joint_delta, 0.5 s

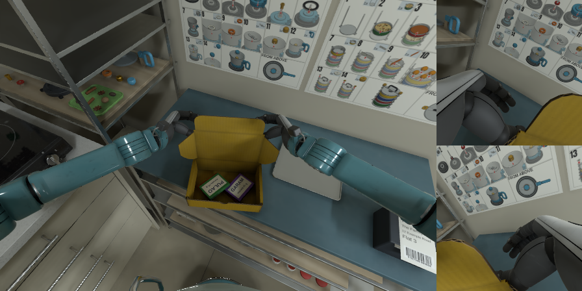R joints 34 42 -54 100 11 -24 117, 545 -108 155, 29 85 -44, 93 -35 -6, 35, tips 15 22 125, 21 72 125, 4 72 125. L joints 45 37 -67 94 9 -22 123, 556 53 155, 22 -87 -44, -96 -26 5, 36, tips 15 -21 124, 21 -72 125, 4 -72 125. Torso joints 391. Base. Head 0 52. Camera 117 0 620, 62 0 -79, 0 -100 0

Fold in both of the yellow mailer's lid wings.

R474569519509525556497508t500496500i500504500m500504500 L507563490496538566485506t500503500i500497500m500496500 B500500500 E501500
